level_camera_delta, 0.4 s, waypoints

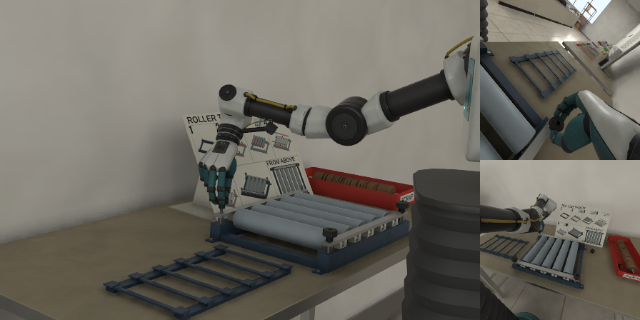R -23 430 1699, 0 100 0, -38 0 -93, 24, tips 15 26 124, 24 65 125, 6 64 125, -10 43 56, -22 42 51. Base. Camera 532, 1 19 98, 100 -5 0

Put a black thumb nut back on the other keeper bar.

R500507500500500500485t502518495i499491497m500490496r500500500l501499501 B500500500
